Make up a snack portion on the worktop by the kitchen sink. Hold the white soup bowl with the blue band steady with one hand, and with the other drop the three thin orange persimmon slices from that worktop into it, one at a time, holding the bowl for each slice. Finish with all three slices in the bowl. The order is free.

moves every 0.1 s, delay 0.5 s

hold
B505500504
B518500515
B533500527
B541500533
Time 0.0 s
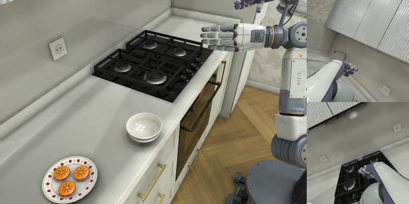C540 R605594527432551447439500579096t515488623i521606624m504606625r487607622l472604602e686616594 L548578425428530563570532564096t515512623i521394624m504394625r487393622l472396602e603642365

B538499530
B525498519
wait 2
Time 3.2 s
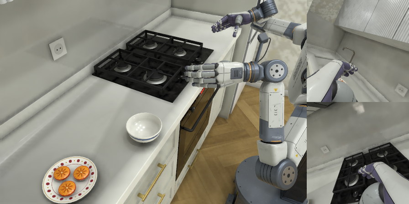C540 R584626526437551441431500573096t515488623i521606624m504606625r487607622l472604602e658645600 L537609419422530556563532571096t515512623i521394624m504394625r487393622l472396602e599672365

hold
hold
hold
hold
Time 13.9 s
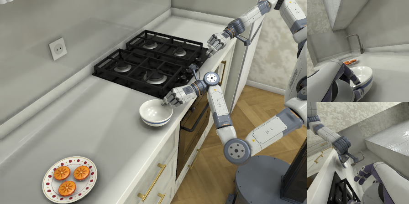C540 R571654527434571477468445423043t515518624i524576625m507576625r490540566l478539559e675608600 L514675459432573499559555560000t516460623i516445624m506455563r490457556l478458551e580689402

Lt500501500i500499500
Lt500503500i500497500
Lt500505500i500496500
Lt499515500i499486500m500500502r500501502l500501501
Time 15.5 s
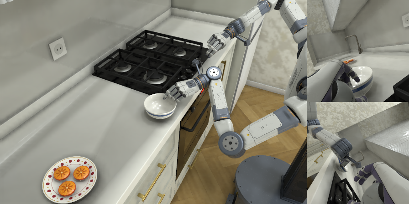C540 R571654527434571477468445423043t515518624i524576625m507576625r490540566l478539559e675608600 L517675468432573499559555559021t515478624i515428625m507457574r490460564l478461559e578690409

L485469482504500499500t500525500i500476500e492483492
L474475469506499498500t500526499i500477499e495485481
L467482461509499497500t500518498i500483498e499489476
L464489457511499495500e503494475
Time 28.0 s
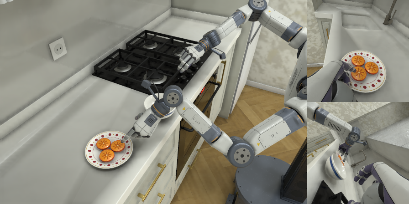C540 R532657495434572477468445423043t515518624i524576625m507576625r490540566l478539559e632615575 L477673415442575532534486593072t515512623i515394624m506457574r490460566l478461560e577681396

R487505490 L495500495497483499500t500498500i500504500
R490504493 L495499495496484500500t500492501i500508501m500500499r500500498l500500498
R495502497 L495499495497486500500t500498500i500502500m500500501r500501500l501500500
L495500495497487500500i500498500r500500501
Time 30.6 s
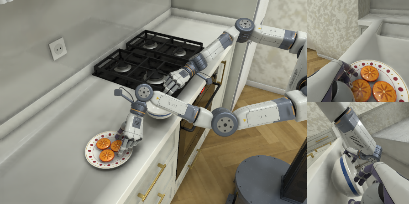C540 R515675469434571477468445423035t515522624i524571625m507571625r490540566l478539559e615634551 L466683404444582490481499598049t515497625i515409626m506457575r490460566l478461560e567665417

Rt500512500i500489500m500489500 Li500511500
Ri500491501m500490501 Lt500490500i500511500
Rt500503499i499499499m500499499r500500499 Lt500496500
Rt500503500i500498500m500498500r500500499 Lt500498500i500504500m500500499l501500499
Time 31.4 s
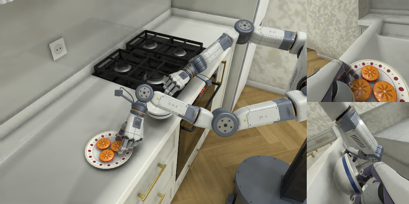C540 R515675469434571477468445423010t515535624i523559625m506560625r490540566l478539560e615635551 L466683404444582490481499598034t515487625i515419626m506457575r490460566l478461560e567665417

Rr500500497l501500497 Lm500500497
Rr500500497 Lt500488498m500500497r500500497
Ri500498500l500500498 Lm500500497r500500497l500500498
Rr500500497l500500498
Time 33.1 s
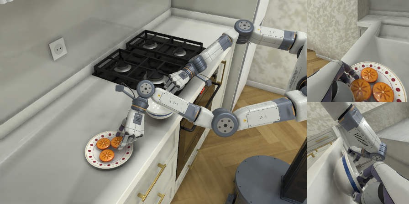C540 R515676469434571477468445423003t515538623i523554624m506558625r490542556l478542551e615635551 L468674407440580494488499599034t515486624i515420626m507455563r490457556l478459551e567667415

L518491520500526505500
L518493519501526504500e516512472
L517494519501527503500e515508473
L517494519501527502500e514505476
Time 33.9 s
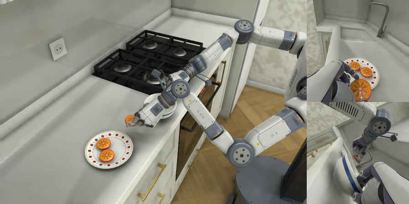C540 R515676469434571477468445423003t515538623i523554624m506558625r490543555l478542551e615635551 L482665424437570535551502586034t515486624i515420626m507455563r490457556l478459551e580683392

L515498521496526497500
L515499521495526497500
L516500523494526497500
L517502524492525497500
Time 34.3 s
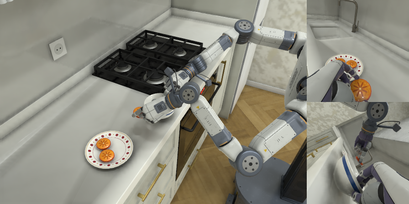C540 R515676469434571477468445423003t515538623i523554624m506557625r490543555l478542551e615635551 L490663434459571557582502557034t515486624i515420626m507455563r490457556l478459551e584684385

L517504525491524498500
L517507525491522499500
L515511523491520499500
L512516519493515499500
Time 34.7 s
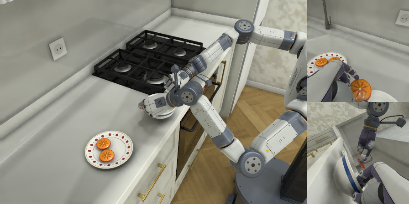C540 R515676469434571477468445423003t515538623i523554624m506557625r490543555l478542551e615635551 L497663442481576562596502528034t515486624i515420626m507455563r490457556l478459551e583681384

L509520514495510499500
L506520507497505500500
L502516502t500491499i500509499
L500509500t500497500i500503500
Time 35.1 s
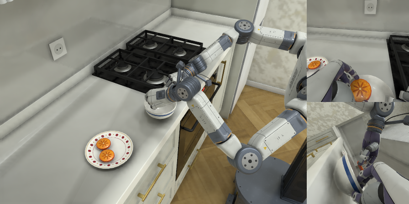C540 R515676469434571477468445423003t515538623i523554624m506557625r490543555l478542551e615635551 L505667453503585552600501493033t515486624i515421626m507455563r490457556l478459551e580679386

Lt500501500i500499500
Lt500503500i500497500
Lt500505500i500495500
Lt500509500i500491500m500501505r500500503l500500503
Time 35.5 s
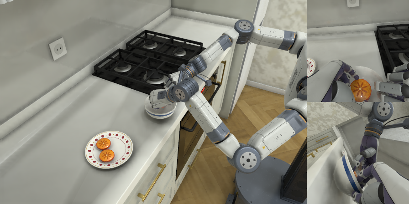C540 R515676469434571477468445423003t515538623i523554624m506557625r490543555l478542551e615635551 L508675456506587549599500486034t515486624i515420626m507455563r490457556l478459551e581681387

Lt500507500i500494500m500502507r500501504l500501503
Lt500504500m500502507r500502507l501502506
L500499500m500500506r500501504l500501504
L499492499m500500505r500499504l500500503
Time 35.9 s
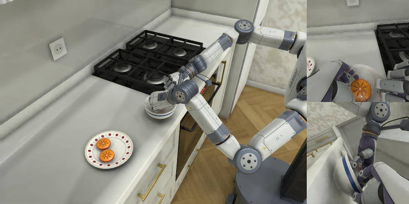C540 R515676469434571477468445423003t515538623i523554624m506557625r490543555l478542551e615635551 L507675456506587549599500487038t515489624i515417626m507455563r490457556l478459551e582682387

L498483496t500501500i500498500r500500502l500500502
L492477488503498500500r500500502
L485478478506496500500t500501500
L476482466509492500500r500501501l501500501
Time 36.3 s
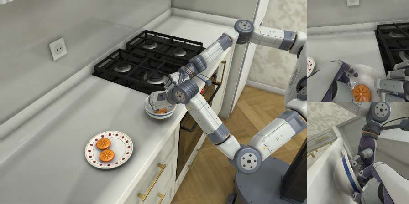C540 R515676469434571477468445423003t515538623i523554624m506557625r490543555l478542551e615635551 L507675456506587549599500487047t515496624i515411626m507457571r490459562l478461556e582682387

L470488457512489500500r500501501
L466494451514486501500
L465498448513484502500r500500501l500500501
L464500448511482503500
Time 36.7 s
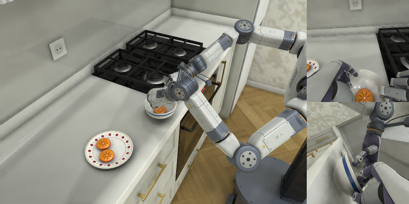C540 R515676469434571477468445423003t515538623i523554624m506557625r490543555l478542551e615635551 L504667451505585553599501489048t515496624i515410626m506457574r490459564l478461558e580678386

L464503448508481502500
L464504449504481502500
L464505449501481501500
L465507452498482500500
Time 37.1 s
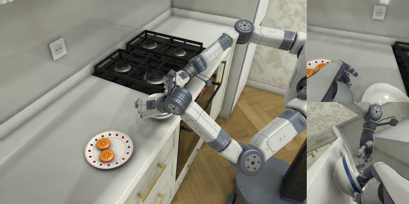C540 R515676469434571477468445423003t515538623i523554624m506557625r490543555l478542551e615635551 L490663432493574567600502508049t515497624i515409626m506457574r490460566l479461559e582677382

L466508455496484498500
L470510461494487497500
L474512467494489497500
L482515477495492498500
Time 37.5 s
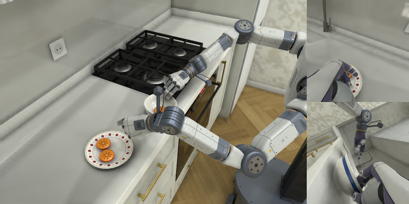C540 R515676469434571477468445423003t515538623i523554624m506557625r490543555l478542551e615635551 L475664411474568568594502534049t515497624i515409626m506457574r490459566l479461560e581675381

L488516485496494498500
L494511493497496499500
hold
hold
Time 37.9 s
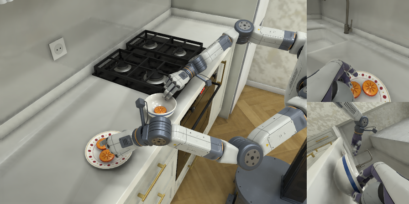C540 R515676469434571477468445423003t515538623i523554624m506557625r490543555l478542551e615635551 L462668394465573558586501551049t515497624i515409626m506457574r490459566l479461560e576667384

L500500501
hold
hold
L498504504498500499500
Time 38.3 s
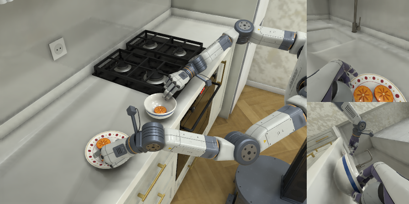C540 R515676469434571477468445423003t515538623i523554624m506557625r490543555l478542551e615635551 L459673389462576553583502556049t515497624i515409626m506457574r490459566l479461560e575665386

L496507507496500497500
L495511508495500496500
L497511506495500497500
L499513503496500498500
L499512501498500499500
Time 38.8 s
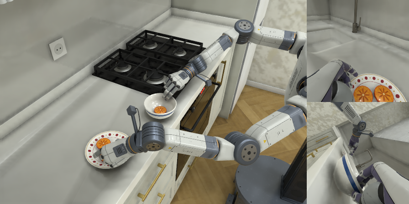C540 R515676469434571477468445423003t515538623i523554624m506557625r490543555l478542551e615635551 L458673390463576553583502556049t515497624i515409626m506457574r490459566l479461560e575665386

L499511501499500499500
L499509501
L500507500
L500505499t500496500i500503500
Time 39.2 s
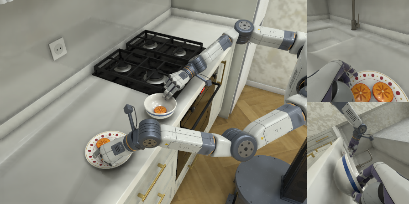C540 R515676469434571477468445423003t515538623i523554624m506557625r490543555l478542551e615635551 L457678392466581548583502555049t515497624i515409626m506457574r490459566l479461560e573665389

L500502500501500499500
L500502500t500496500i500504500
Lt500497500i499504500
Li500504500
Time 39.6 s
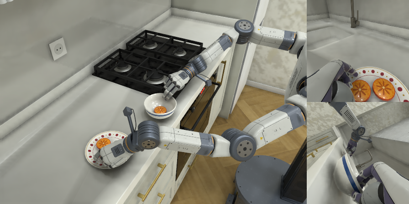C540 R515676469434571477468445423003t515538623i523554624m506557625r490543555l478542551e615635551 L457682392467582547583502555049t515497624i515409626m506457574r490459566l479461560e573666390

Lt500489500i499511500
Li500511500
Lt500490500i500510500
Lt499500500i500502500
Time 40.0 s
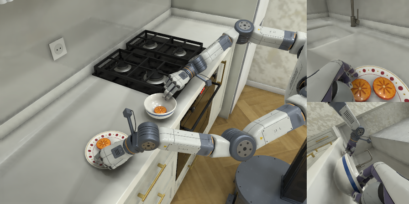C540 R515676469434571477468445423003t515538623i523554624m506557625r490543555l478542551e615635551 L457683392468582547583501555043t515493624i516413626m506457574r490459566l479461560e573666390

Lt499495499i500506499m500500498r500500498l500500498
Rt501505499i500497499 Lt499490499i501510499m500500497r500500497
Lm500500497l501500497
Lt499486498i501512498m500500497r500500497
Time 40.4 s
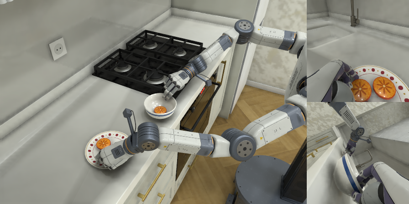C540 R515676469434571477468445423003t515538623i523554624m506557625r490543555l478542551e615635551 L457683392468582547583501555035t516488625i515420626m506457574r490459566l479461560e573666390

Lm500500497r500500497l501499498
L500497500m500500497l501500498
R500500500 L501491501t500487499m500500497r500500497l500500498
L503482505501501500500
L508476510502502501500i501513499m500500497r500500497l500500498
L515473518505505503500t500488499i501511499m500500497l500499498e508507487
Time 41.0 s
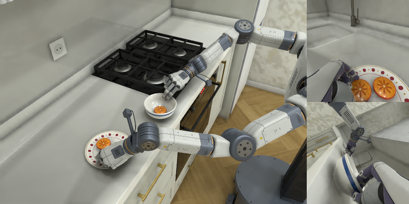C540 R515675469434571477468445423003t515538623i524554624m506557625r490543555l478542551e615635551 L457683392468582547583501555033t516487624i515421625m507457570r490459562l479461557e573666390

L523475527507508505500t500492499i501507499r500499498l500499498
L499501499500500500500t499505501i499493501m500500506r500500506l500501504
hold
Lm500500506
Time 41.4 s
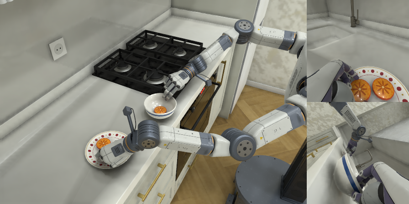C540 R515675469434571477468445423003t515538623i524554624m506557625r490543555l478542551e615635551 L458678394468582548584500555021t515479624i515429624m507457567r490460559l479460554e573665389

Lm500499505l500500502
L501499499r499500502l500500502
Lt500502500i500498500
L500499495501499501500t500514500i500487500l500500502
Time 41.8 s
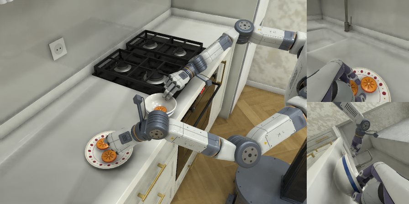C540 R515675469434571477468445423003t515538623i524554624m506557624r490543555l478542551e615635551 L461673397468580551585501553015t515474624i516432624m507457568r491460561l479461555e574666387

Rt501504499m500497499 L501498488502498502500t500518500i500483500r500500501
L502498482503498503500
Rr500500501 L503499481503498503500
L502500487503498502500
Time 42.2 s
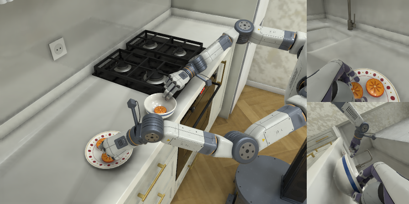C540 R515675469434571477468445423003t515538623i524554624m506557625r490543555l478542551e615635551 L460674396468580551585501553023t515479624i515427625m507456574r490460565l478461558e574666387

L501500494
L500500500500500500500
hold
hold
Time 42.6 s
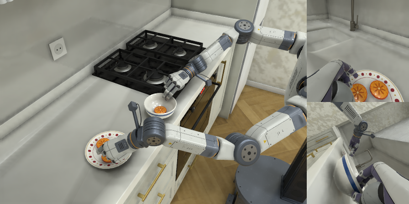C540 R515675469434571477468445423003t515538624i524554624m506557625r490543555l478542551e615635551 L461673391464577553584502555048t514496624i515410625m507456574r490460566l478461560e576667384

L498503502499500499500
L496506506497500498500
L495510507495500497500
L496512506494500496500
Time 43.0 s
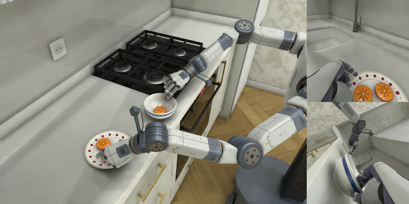C540 R515675469434571477468445423003t515538624i524554624m506557625r490543556l478542551e615635551 L461673389463576553583502556050t515498624i515409625m507456574r490460566l478461560e577667383

L498513503496500497500
L499512502498500498500
L499512500
L499510500
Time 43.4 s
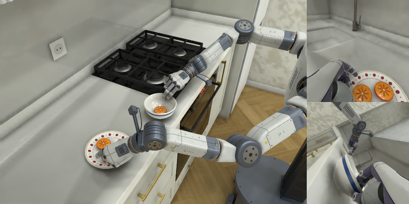C540 R515675469434571477468445423003t515538624i524554624m506557625r490543556l478542551e615635551 L460676391465580550583502555050t515498624i515409625m507456574r490460566l478461560e576666385

L500508500
L500505500t500498500i500504500
L500503500t500495500i500506500
Rt502505499 L500503500500500499500
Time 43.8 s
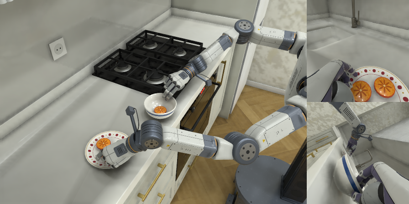C540 R515675469434571477468445423003t515538624i524554624m506557625r490543556l478542551e615635551 L459681391468582547583501555050t515498624i515409625m507456574r490460566l478461560e575667387

L500502500501500498500t501495500
Li500504500
Lt500493500i500509500m500500498r500500498l501500498
Lt500490500i500512500m500500497r500500497
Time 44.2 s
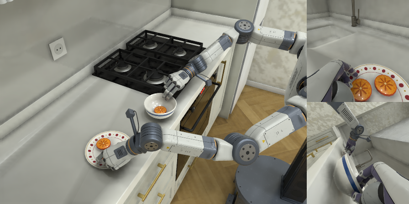C540 R515675469434571477468445423003t515538624i524554624m506557625r490543556l478542551e615635551 L459683391467582547583501555047t515496624i515412625m507456574r490460566l478461560e575668387

Lt500490500i500511500m500500497l501499497
Lt500488499i501510499m500500497r500500497
Lt500488499i501511499m500500497r500500497l501500497
Lt500487499m500500497l500500498
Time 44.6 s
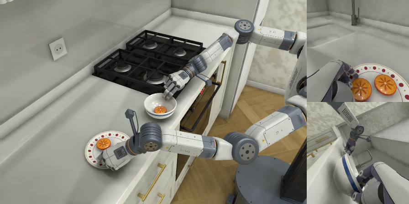C540 R515675469434571477468445423003t515538624i524554624m506557625r490543556l478542551e615635551 L459683392469582548583500555037t516490624i515420625m507456573r490460565l479461559e575667387

Li501512499m500500497r500500497l500500498
Lm500500497l500500498
hold
Li501511498m500500497r500499497l500499498
hold
L500496500
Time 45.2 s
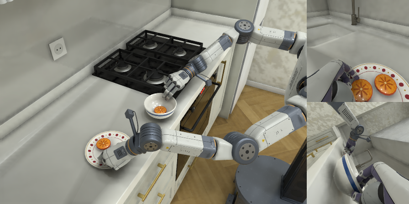C540 R515675469434571477468445423003t515538624i524554624m506557625r490543556l478542551e615635551 L459683392469582548583499555034t516488625i515422626m507456567r490460560l479460554e575667387

L500490501m500499498r500499499l500499499
L504481506501501501500
L509475512502502502500
L516474520505505503500r500499499
L522475529508509505500
L529479537509513505500
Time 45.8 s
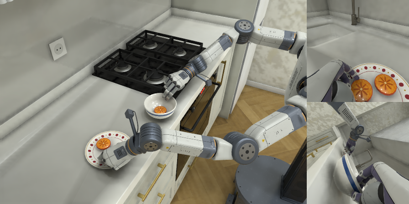C540 R515675469434571477468445423003t515538624i524554624m506557625r490543556l478542551e615635551 L459681392469582548583499555034t515488625i515422625m507456564r490459557l478459552e574666387

L533482543509516505500
L535486547507518503500
L535490548505519502500
L536493550501519500500
